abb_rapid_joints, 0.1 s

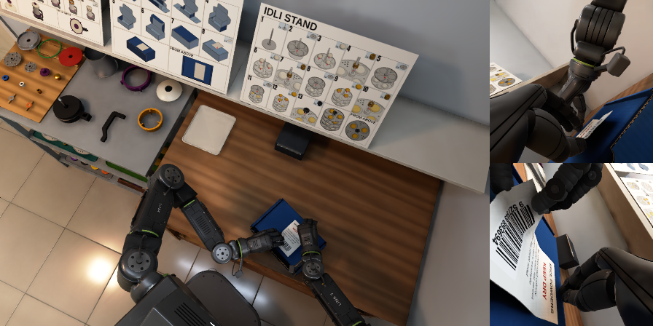R joints 86 38 -116 110 -10 -29 72, 546 -25 887, 56 14 -81, 36 85 39, 0, tips 11 39 104, 19 43 106, 3 42 105, -11 42 102, -24 44 92. L joints 63 41 -111 132 141 69 -79, 428 5 905, 62 -35 -70, -61 35 -71, 16, tips 12 -25 104, 18 -53 105, 4 -54 105, -10 -52 102, -23 -55 92. Torso joints 704. Base. Camera 223 -40 2122, 25 26 -93, 71 -71 0
T_ROB_R: MoveAbsJ [86.0,38.5,-116.4,109.6,-9.8,-29.0,71.8], vmax, fine, tool0;
T_ROB_R: g_MoveTo 0.0;
T_ROB_R: Set_thumb [11.3,39.0,103.5];
T_ROB_R: Set_index [18.5,42.8,105.7];
T_ROB_R: Set_middle [2.8,42.1,105.5];
T_ROB_R: Set_ring [-10.7,42.5,102.4];
T_ROB_R: Set_little [-23.7,44.2,91.9];
T_ROB_L: MoveAbsJ [63.4,41.0,-111.1,131.7,141.3,68.9,-79.4], vmax, fine, tool0;
T_ROB_L: g_MoveTo 15.8;
T_ROB_L: Set_thumb [12.0,-24.7,104.1];
T_ROB_L: Set_index [17.7,-52.6,105.4];
T_ROB_L: Set_middle [3.8,-53.6,105.3];
T_ROB_L: Set_ring [-10.1,-51.9,101.8];
T_ROB_L: Set_little [-23.1,-54.6,91.6];
Set_torso [703.8];
Set_base [0.0,0.0,0.0];

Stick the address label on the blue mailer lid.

T_ROB_R: MoveAbsJ [85.7,38.3,-116.5,109.2,-10.0,-29.0,71.8], vmax, fine, tool0;
T_ROB_R: Set_thumb [13.4,48.6,99.7];
T_ROB_R: Set_index [17.2,35.2,102.7];
T_ROB_R: Set_middle [3.3,38.9,103.9];
T_ROB_R: Set_little [-23.6,44.2,91.9];
T_ROB_L: MoveAbsJ [69.3,48.1,-110.4,139.4,149.4,68.3,-85.9], vmax, fine, tool0;
T_ROB_L: g_MoveTo 29.8;
T_ROB_L: Set_thumb [13.9,-12.7,104.1];
T_ROB_L: Set_index [17.7,-59.6,105.4];
T_ROB_L: Set_middle [3.7,-60.6,105.3];
T_ROB_L: Set_ring [-10.1,-60.9,101.8];
T_ROB_L: Set_little [-23.2,-62.6,91.6];
Set_base [-0.1,0.0,0.0];
